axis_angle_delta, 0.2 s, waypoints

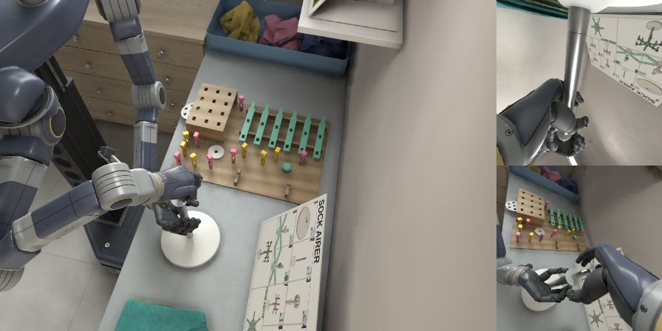R 386 -226 1087, 0 0 -100, 57 82 0, 60, tips 15 9 124, 23 84 125, 6 84 125, -10 40 66, -21 39 60. L 415 -217 981, 74 13 66, -30 94 15, 29, tips 15 -25 124, 21 -69 125, 4 -69 125, -13 -69 122, -27 -72 109. Base. Camera 623 -575 1893, -10 50 -86, 97 25 3

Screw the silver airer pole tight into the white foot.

right position: 0.2 0.0 -1.6; rotation: -0.27 -0.13 -0.95 0.1; gripper: 6.0; thumb: 0.0 0.0 0.0; index: 0.0 0.0 0.0; middle: 0.0 0.1 0.0; little: 0.0 0.0 0.0
left position: 0.0 0.1 0.0; rotation: -0.33 0.94 -0.11 0.4; gripper: 2.9; thumb: 0.0 0.0 0.0; index: 0.0 0.0 0.0; middle: 0.0 0.0 0.0; ring: 0.0 0.0 0.0; little: 0.0 0.0 0.0
base: 0.1 0.0 0.0
